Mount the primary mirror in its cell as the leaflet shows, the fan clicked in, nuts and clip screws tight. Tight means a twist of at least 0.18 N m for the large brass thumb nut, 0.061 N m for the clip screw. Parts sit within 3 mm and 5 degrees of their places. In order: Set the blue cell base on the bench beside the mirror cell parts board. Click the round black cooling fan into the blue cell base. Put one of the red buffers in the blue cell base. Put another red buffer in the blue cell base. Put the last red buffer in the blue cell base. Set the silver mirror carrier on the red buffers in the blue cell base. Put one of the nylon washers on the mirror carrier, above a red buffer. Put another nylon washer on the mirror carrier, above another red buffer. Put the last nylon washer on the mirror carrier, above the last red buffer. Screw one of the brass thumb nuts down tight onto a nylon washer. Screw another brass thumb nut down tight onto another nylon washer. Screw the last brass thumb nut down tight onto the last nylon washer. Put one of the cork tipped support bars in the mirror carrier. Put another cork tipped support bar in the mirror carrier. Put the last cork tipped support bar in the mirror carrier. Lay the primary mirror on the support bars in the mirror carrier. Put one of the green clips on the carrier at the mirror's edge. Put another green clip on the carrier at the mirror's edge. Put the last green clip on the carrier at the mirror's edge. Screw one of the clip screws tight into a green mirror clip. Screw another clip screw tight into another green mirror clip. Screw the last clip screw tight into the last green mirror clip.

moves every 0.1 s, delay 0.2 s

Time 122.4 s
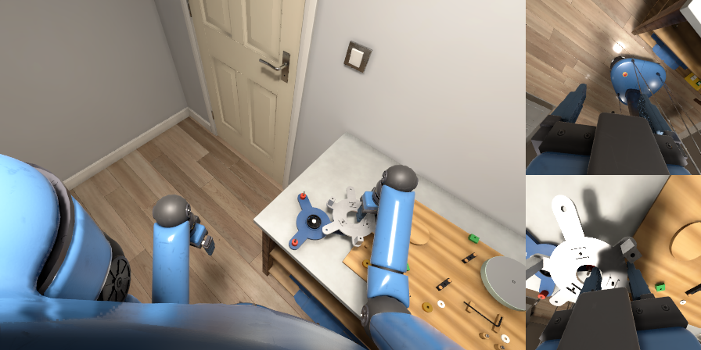C556 R580693333501600500600499495048e562652258 L448688309500600500595500469094e452653233

R451503511500482501500
R461504509500487501500
R473503506500492501500
R486501503
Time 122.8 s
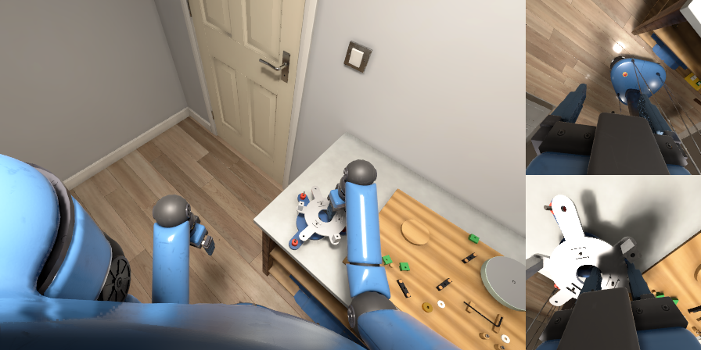C556 R557695339501600499597499524048e554651260 L448688309500600500595500469094e452653233

R496500501500499501500
hold
hold
R500498499500500501500
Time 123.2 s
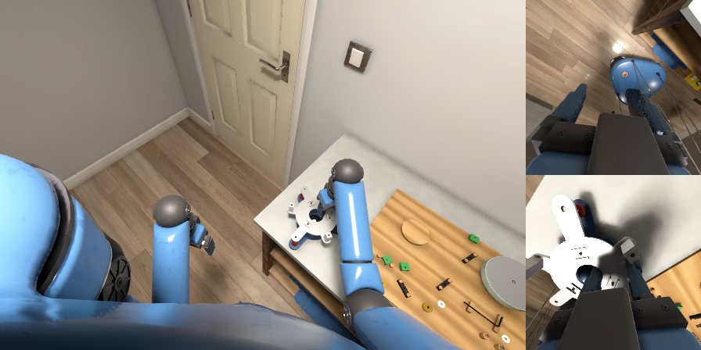C556 R553696340501600500596500528048e553651261 L448688309500600500595500469094e452653233

hold
hold
hold
hold
R501502500
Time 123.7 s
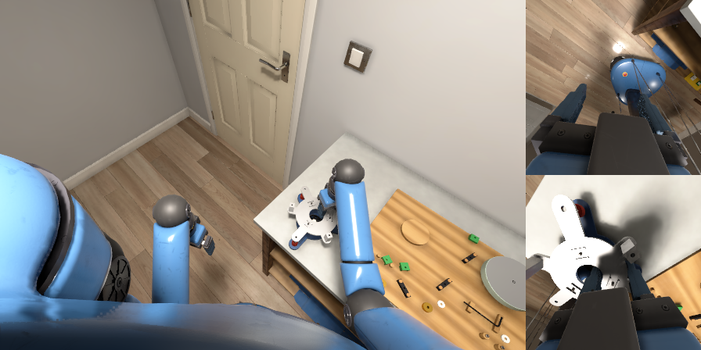C556 R553696339500600500596500528048e553651261 L448688309500600500595500469094e452653233

R501506500
R501506500
R500505500
R500504500
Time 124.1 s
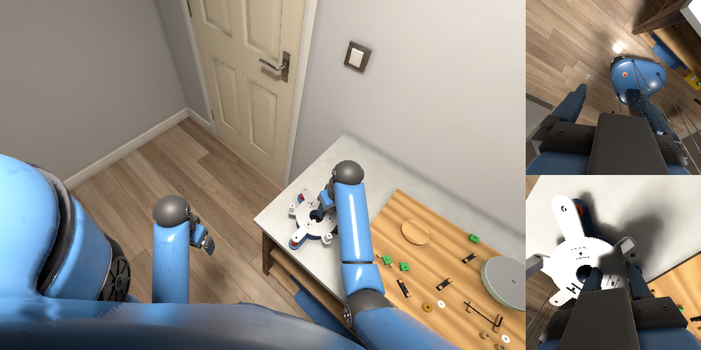C556 R553698340500600500596500528048e553651261 L448688309500600500595500469094e452653233

R500504499501500500500
hold
hold
hold
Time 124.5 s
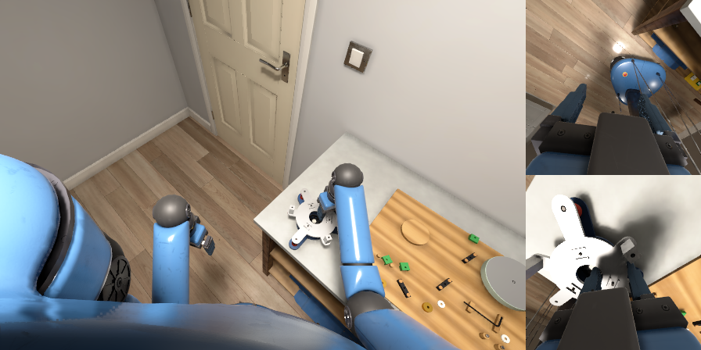C556 R554700340500600501596500528048e553651260 L448688309500600500595500469094e452653233

hold
hold
R500505500
R500511500
R500510500
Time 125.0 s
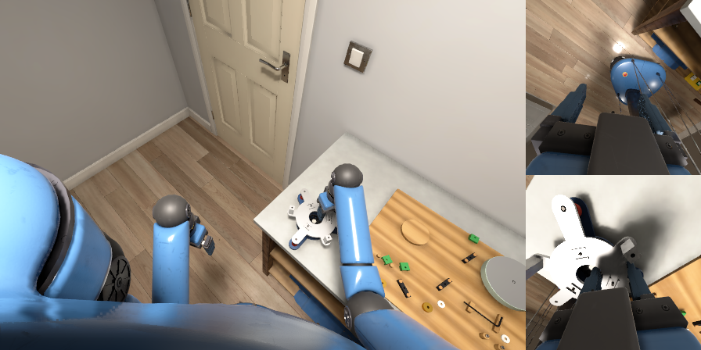C556 R553700340500600501596500528048e553651260 L448688309500600500595500469094e452653233

R500505500
hold
hold
R500499500
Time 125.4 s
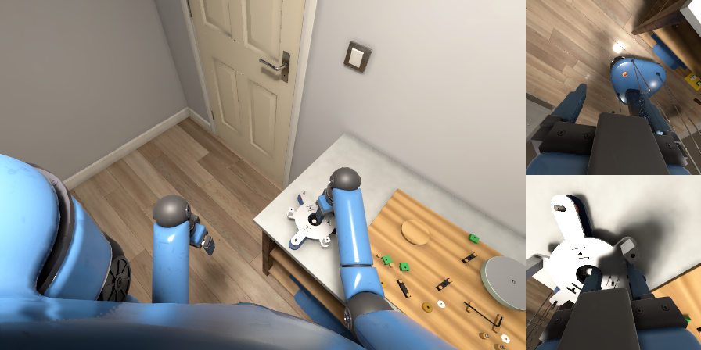C556 R553704340500600501596500528048e553651260 L448688309500600500595500469094e452653233

hold
hold
R500501500
R500503500
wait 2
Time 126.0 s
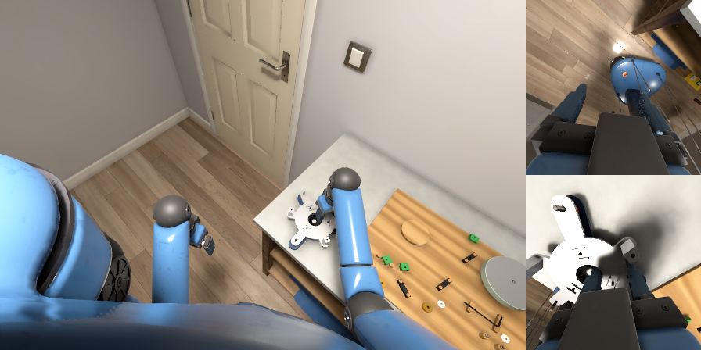C556 R553705340500600500596500528048e553651260 L448688309500600500595500469094e452653233

hold
R500502500501500500515
hold
hold
hold
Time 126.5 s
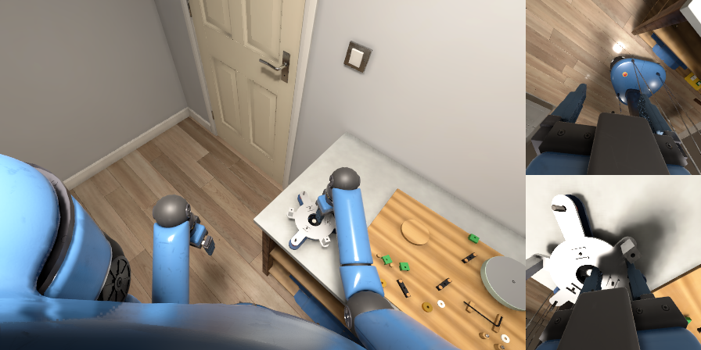C556 R553705340500600500596500528049e553651260 L448688309500600500595500469094e452653233

hold
hold
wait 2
R500490500
R501480500
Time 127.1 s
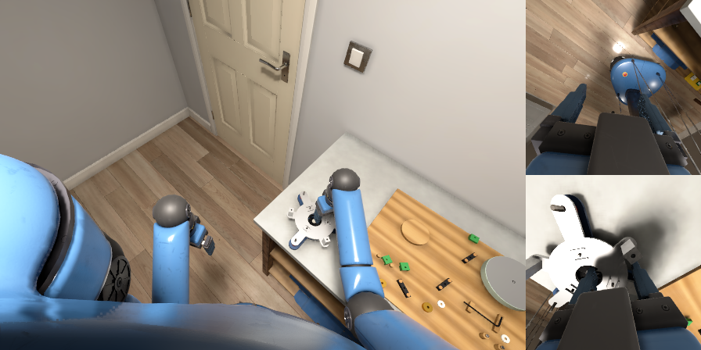C556 R553706340500600501596500528063e553651260 L448688309500600500595500469094e452653233

R500474500
R501473498
R510479491
R521486482
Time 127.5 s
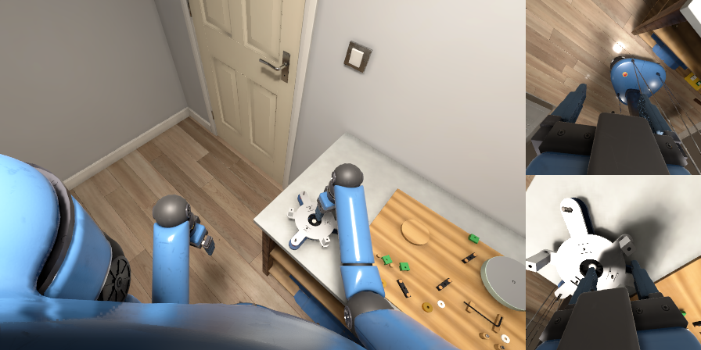C556 R553697340500600501596500528063e553651260 L448688309500600500595500469094e452653233

R530492473
R537496467499500500469
R540499465
R540500466
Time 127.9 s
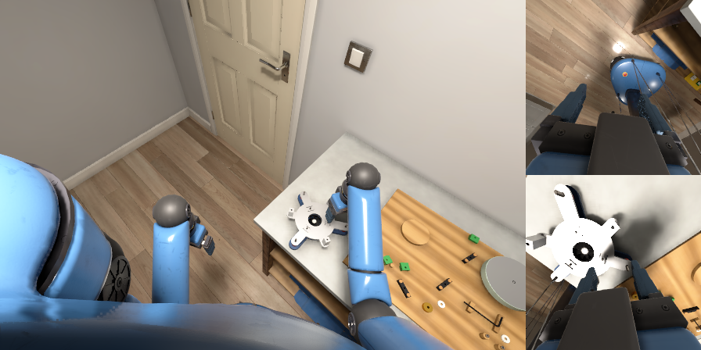C556 R564691330500600501596500528063e557654252 L448688309500600500595500469094e452653233

R539500466
R539501465
R539502465
R540503466
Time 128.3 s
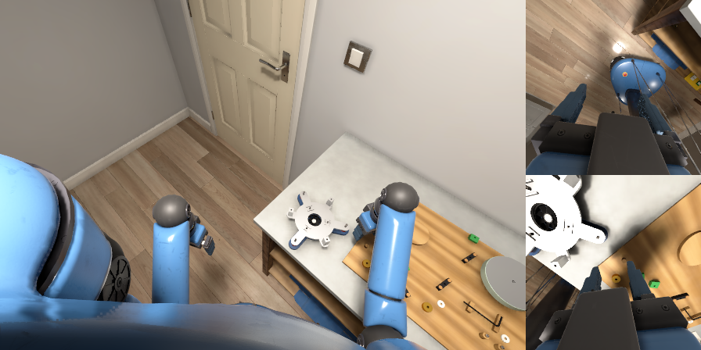C556 R579691317499600500596501528041e558656244 L448688309500600500595500469094e452653233

R540504466
R540505465
R540505466
R540507466
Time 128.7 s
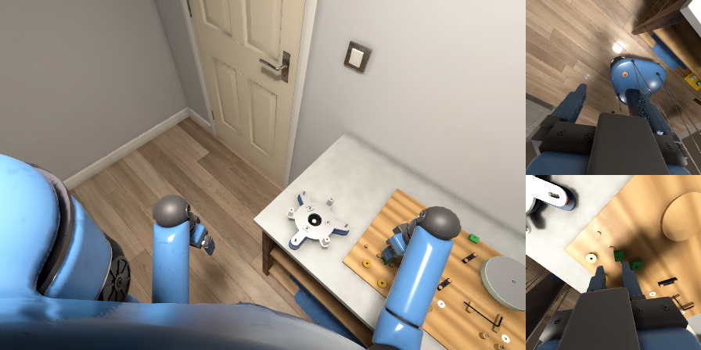C556 R596692302499600500596501528032e559657236 L448688309500600500595500469094e452653233

R539510466
R538512467
R538515468
R535517471
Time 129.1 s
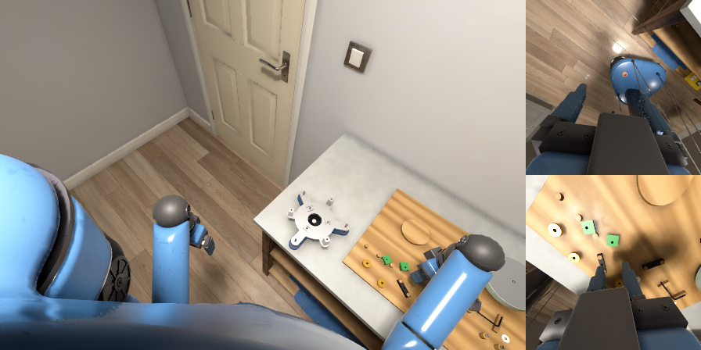C556 R616696285499600501596501528032e560657232 L448688309500600500595500469094e452653233

R526517478
R517515486
R508508493
R502502498
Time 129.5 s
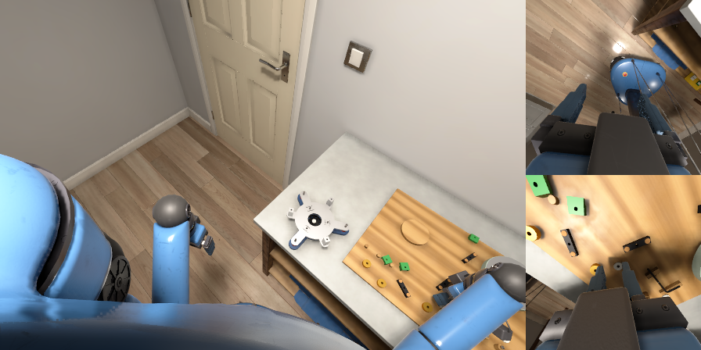C556 R628703274499600500596501528032e562657232 L448688309500600500595500469094e452653233

hold
hold
hold
hold
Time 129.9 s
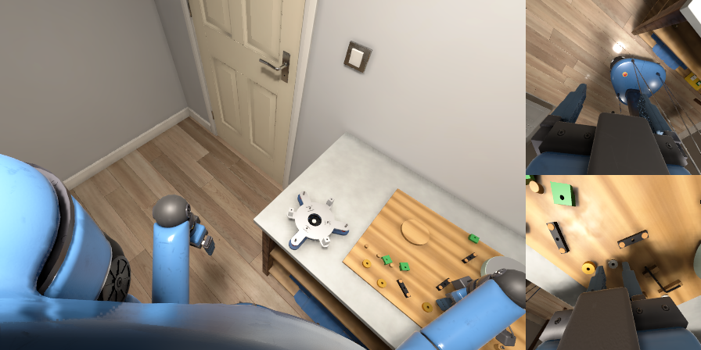C556 R630704273500600500596500528032e562657232 L448688309500600500595500469094e452653233

hold
R500506500
R500512499
R500512499
R500510500
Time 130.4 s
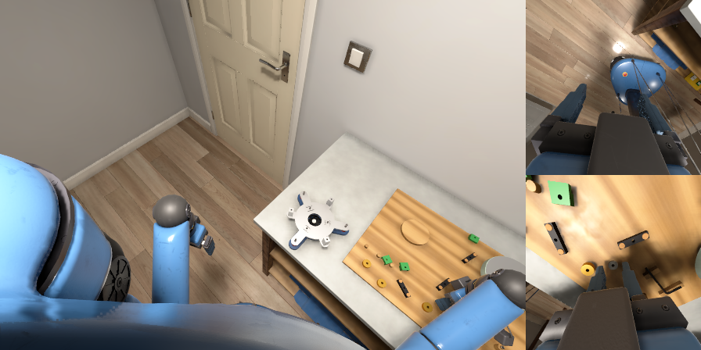C556 R630707273500600500596500528032e562657232 L448688309500600500595500469094e452653233

R499508500
R499505500
R500503500
hold
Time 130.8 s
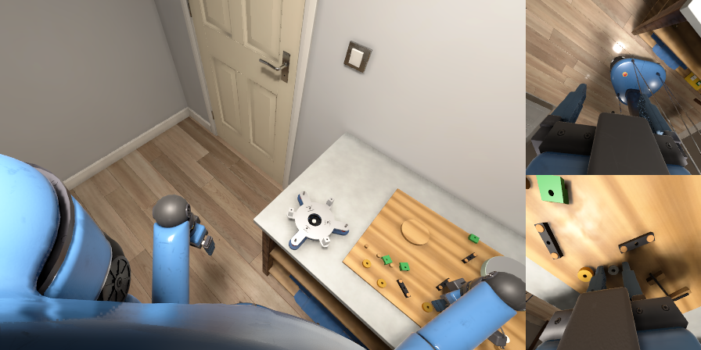C556 R630710273500600500596500528032e561657232 L448688309500600500595500469094e452653233

hold
R500499500500500500468
hold
R500500500
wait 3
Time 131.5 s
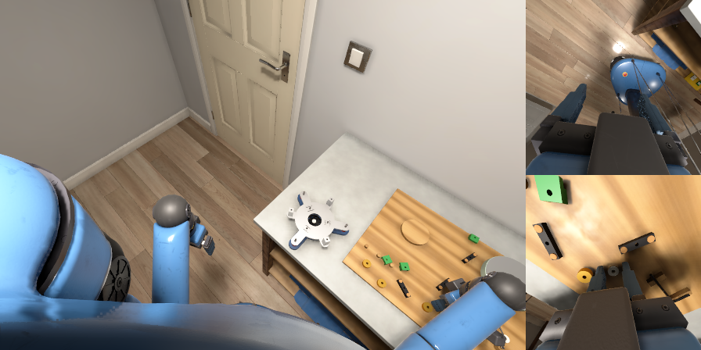C556 R630711273500600500596500528028e561657232 L448688309500600500595500469094e452653233

hold
hold
R498491501
R494482505
R484478515
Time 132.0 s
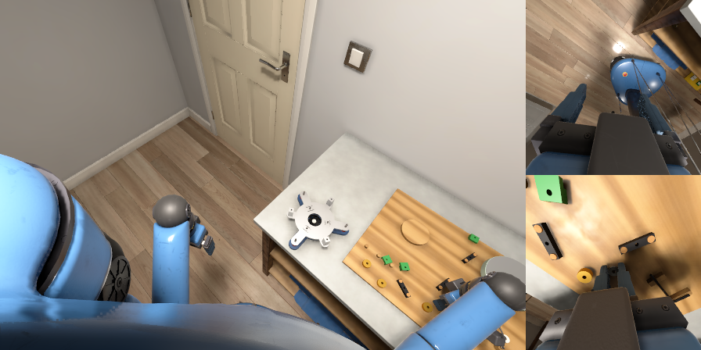C556 R630710273500600500596500528018e561657232 L448688309500600500595500469094e452653233

R473477525
R467479531
R464484534
R463488535
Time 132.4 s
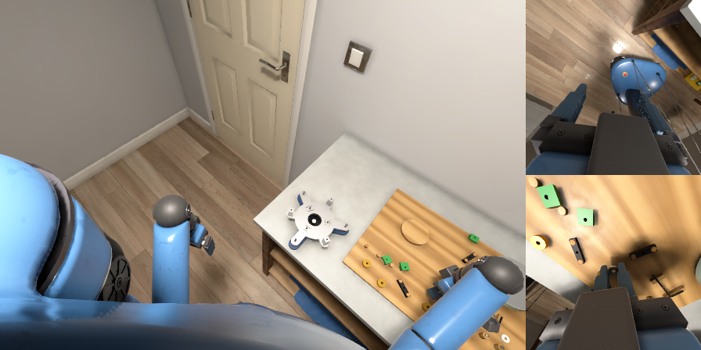C556 R619700283500600500596500528018e559657232 L448688309500600500595500469094e452653233

R462491536
R462493537
R462495537
R461496536
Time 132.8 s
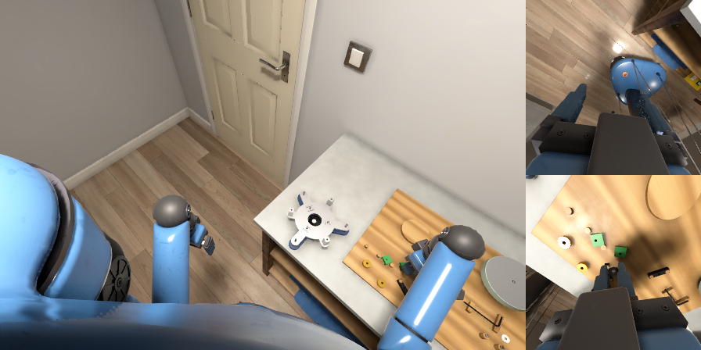C556 R604696296501600500596500528018e559657234 L448688309500600500595500469094e452653233

R461497536
R461499537
R462500537
R463501536500501500500
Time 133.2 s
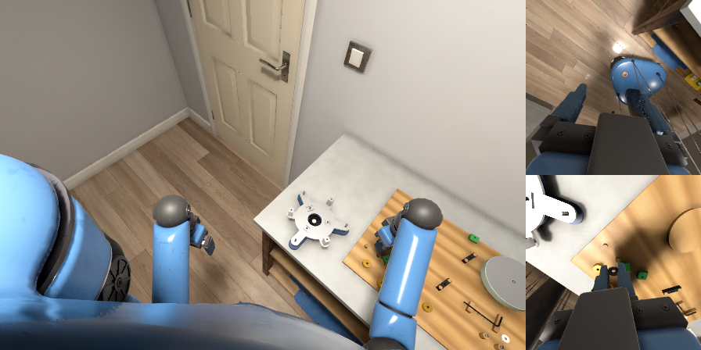C556 R587694312500600499596500528018e559656240 L448688309500600500595500469094e452653233

R465502534
R472503527501500501500
R481503518
R490501509
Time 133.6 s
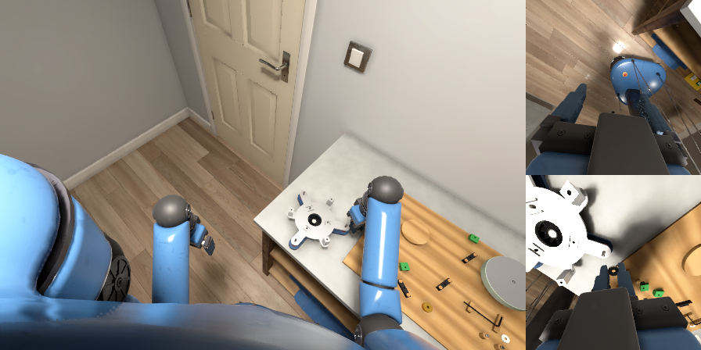C556 R571695328501600499596500528018e558654251 L448688309500600500595500469094e452653233

R497500503
hold
hold
hold
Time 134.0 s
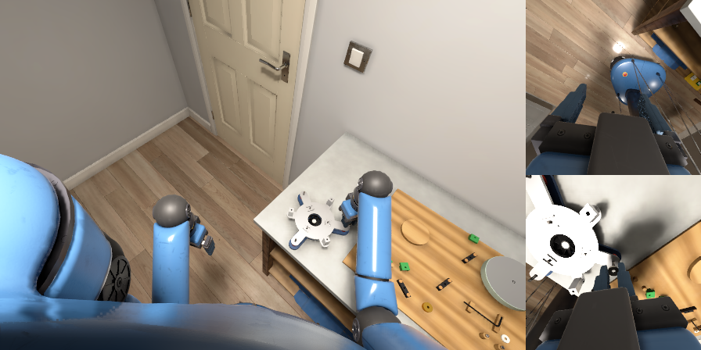C556 R568696331500600500596500528018e557653253 L448688309500600500595500469094e452653233

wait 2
R500503500
R500506500
R500507500
R500506500
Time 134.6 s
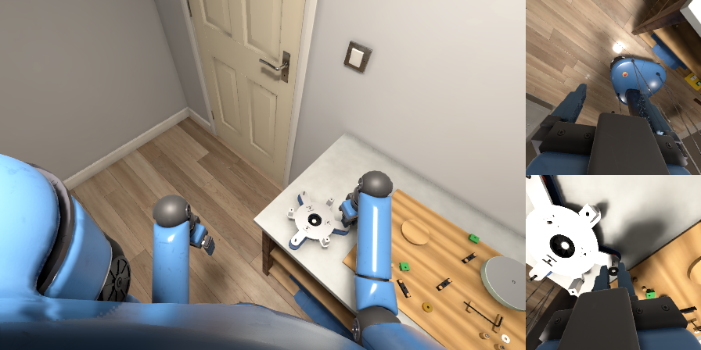C556 R568696331500600500596500528018e557653253 L448688309500600500595500469094e452653233

R500505500
R500504500
R500503500
R500501500
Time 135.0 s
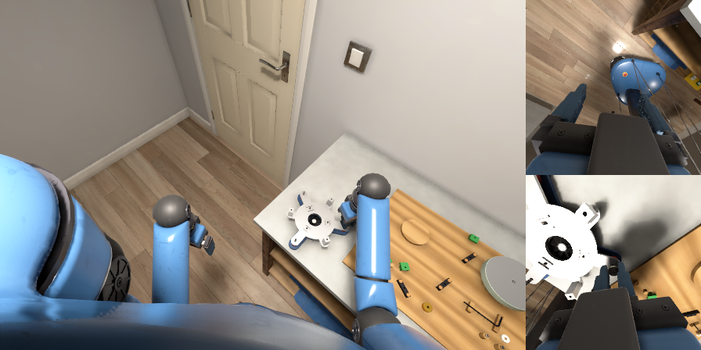C556 R568699331500600500596500528018e557654253 L448688309500600500595500469094e452653233

hold
hold
R500505500
R500510500
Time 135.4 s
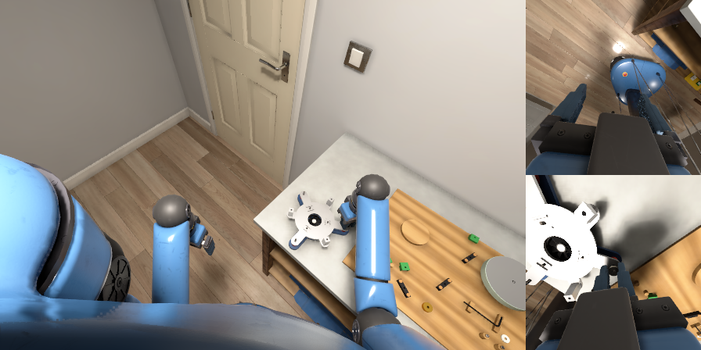C556 R568700331500600500596500528018e557654252 L448688309500600500595500469094e452653233

R500510500
R500506500
R500503500
hold
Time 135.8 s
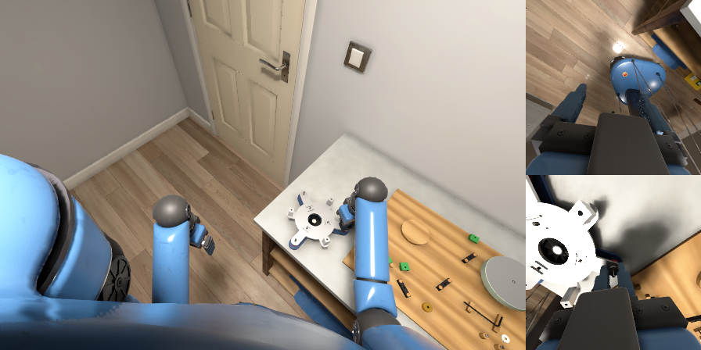C556 R568703331500600500596500528018e557654252 L448688309500600500595500469094e452653233

hold
hold
R500502500500500500514
R500502500500500500511
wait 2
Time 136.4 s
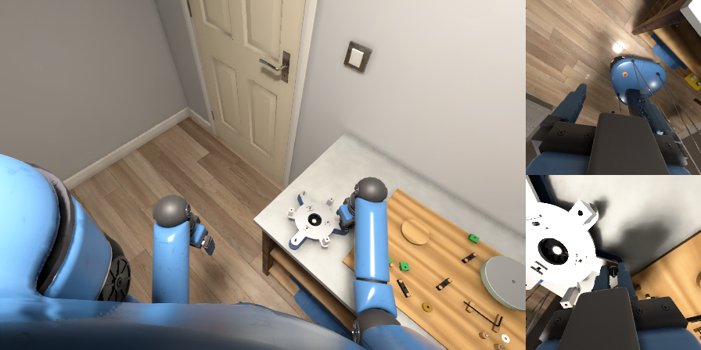C556 R568703331500600500596500528018e557654252 L448688309500600500595500469094e452653233

hold
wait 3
R500491500
R501481499
R508479491
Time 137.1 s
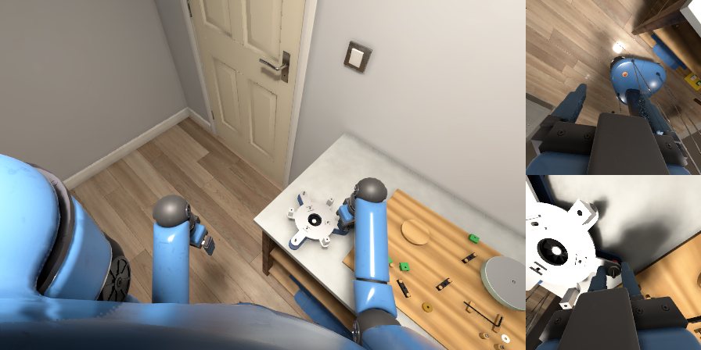C556 R568703330500600500596500528029e557654252 L448688309500600500595500469094e452653233

R517483481499501500500
R527489470499502500500
R534493462500502500503
R536495459500503500500
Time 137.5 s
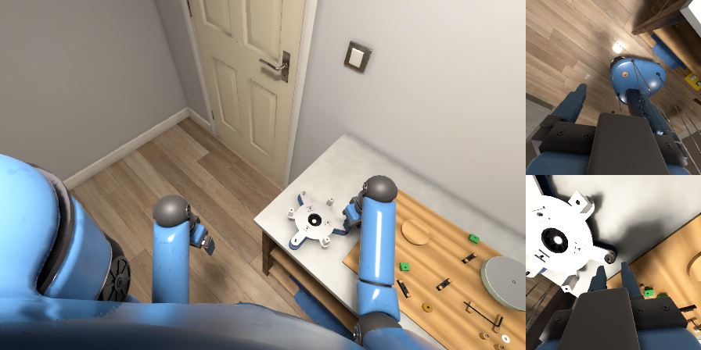C556 R572696326500600500596500527029e558654250 L448688309500600500595500469094e453653233

R536497459500504500500
R537498459500504499500
R537499459499504499500
R537499459499504499500
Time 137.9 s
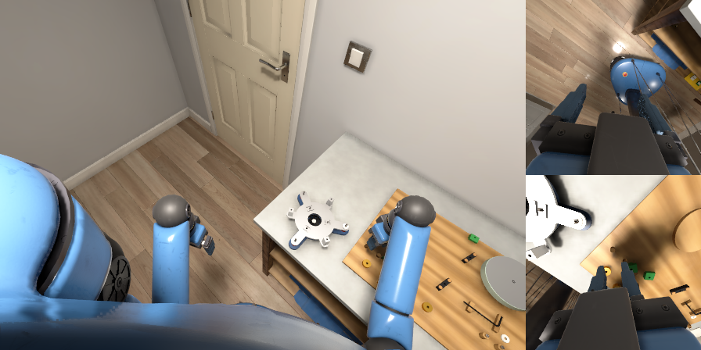C556 R587693310499600501597501523029e558657238 L448688309500600500595500469094e452653233

R537500459499505499500
R537501459499505500500
R537501459499504500500
R537501459500504499500
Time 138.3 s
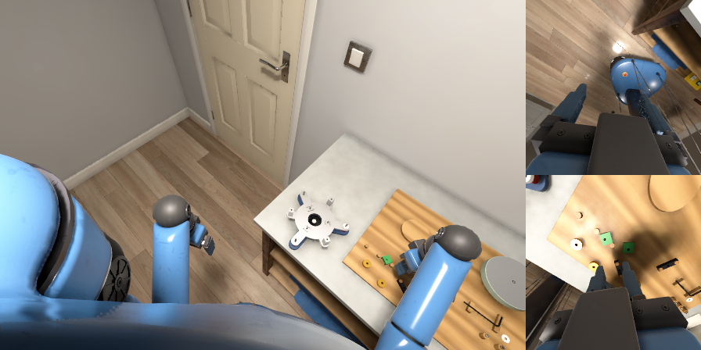C556 R605693289500600500599500515032e556657230 L448688309500600500595500469094e452653233

R537502459500505499500
R537503459499505499500
R538504459499505499500
R538505459499505499500
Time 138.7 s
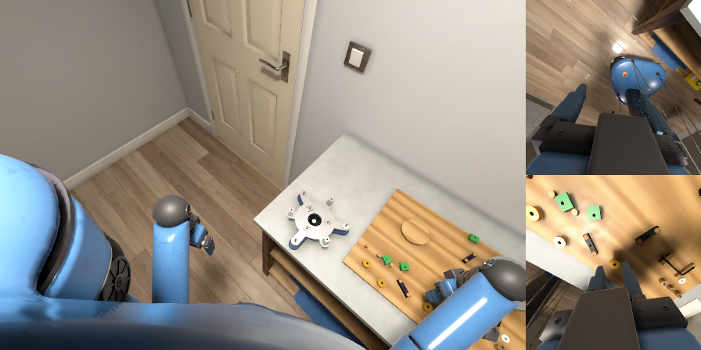C556 R621693271499600501600500508032e557657229 L448688309500600500595500469094e452653233

R538505459499504499500
R537506459499504500500
R537508459499504500500
R536511461499504499500
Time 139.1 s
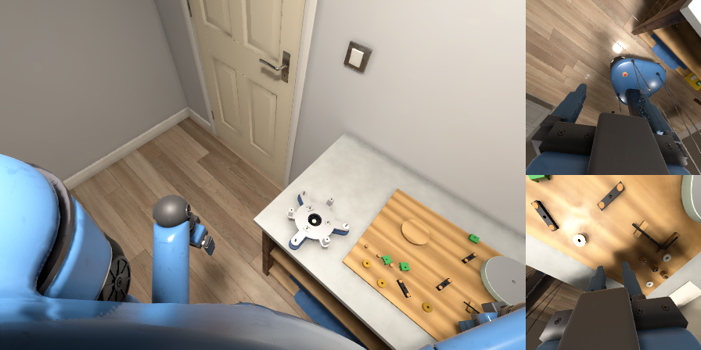C556 R638696253500600500600500502032e565657230 L448688309500600500595500469094e452653233

R534513463499503499500
R527513471500502499500
R518511480
R509506490499501499500
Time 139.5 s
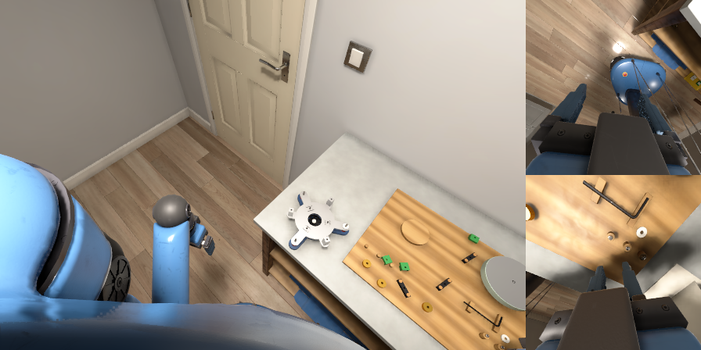C556 R651700238499600500600501497032e573655229 L448688309500600500595500469094e452653233

hold
hold
hold
hold
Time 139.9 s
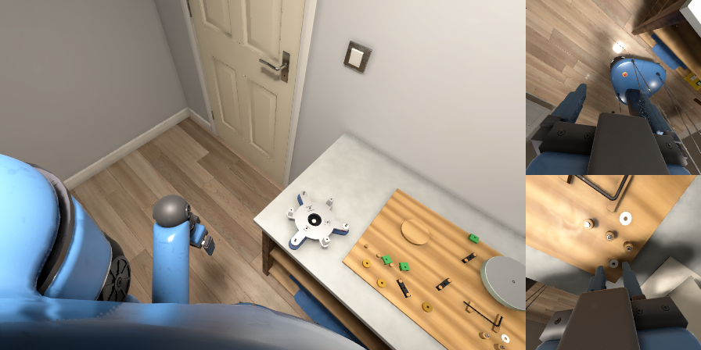C556 R656703233500600500600500495032e576654228 L448688309500600500595500469094e452653233

hold
hold
R500506499
R500511498
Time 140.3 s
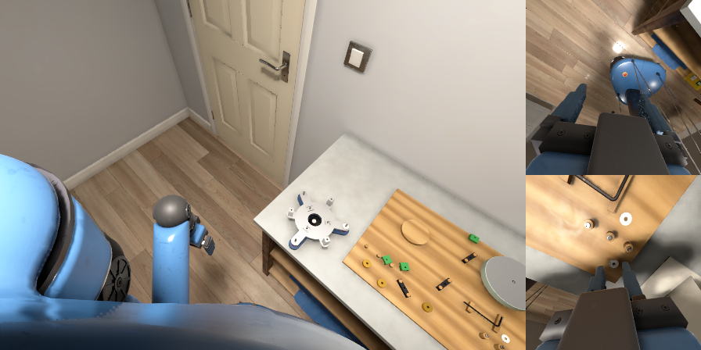C556 R656703233501600500600499495032e576654228 L448688309500600500595500469094e452653233

R500514498
R500514499
R500512499
R500507500
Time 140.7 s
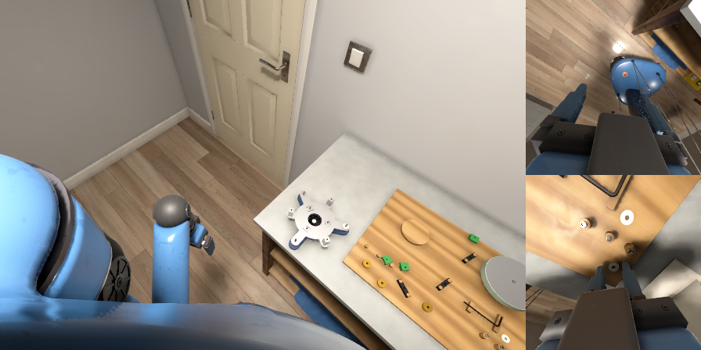C556 R656708232500600500600500495032e576654228 L448688309500600500595500469094e452653233

R500503500
hold
R500500500500501500468
hold
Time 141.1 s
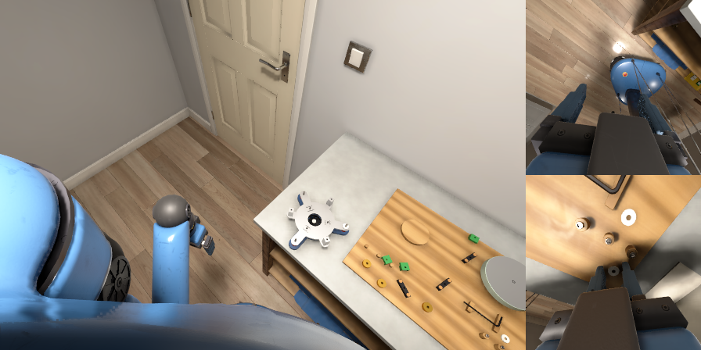C556 R656711232500600500600500495032e576655228 L448688309500600500595500469094e452653233

hold
hold
hold
hold
